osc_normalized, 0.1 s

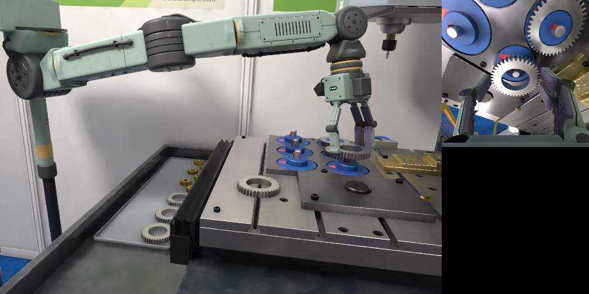R 948 -20 914, 15 -19 -97, 78 63 0, 81. Base. Camera 774 -747 1111, -14 95 -29, 99 16 4

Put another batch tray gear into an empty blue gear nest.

[0.000, -0.001, -0.044, 0.000, 0.000, 0.000, -0.15, 0.000, 0.000, 0.000]
